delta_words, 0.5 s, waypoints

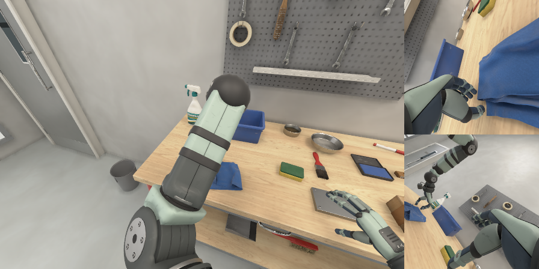R 356 420 204, -20 64 74, -18 -76 62, 81, tips 13 -10 103, 18 89 104, 3 90 105, -11 90 102. L 59 556 523, -14 97 21, -74 5 -68, 27, tips 13 -20 104, 18 -59 105, 3 -60 105, -10 -61 102. Camera 584, 0 60 80, 100 0 0

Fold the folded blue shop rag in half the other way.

R left 1 L left 2 down 9 near 1 cw 3 open 7t500505500i500497500m500498500r500498500
